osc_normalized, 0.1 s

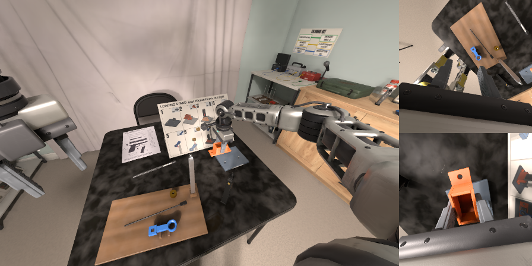R 525 -300 826, 0 0 -100, 100 -3 0, 36. L 334 142 1089, 0 0 -100, 57 -82 0, 50. Base. Camera 121 -32 1284, 74 -29 -61, -36 -93 0

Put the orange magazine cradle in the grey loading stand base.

[-0.039, -0.099, -0.058, 0.002, 0.000, 0.021, 0.52, 0.000, 0.000, 0.000, 0.000, 0.000, 0.000, 0.09, 0.000, 0.000, 0.000]
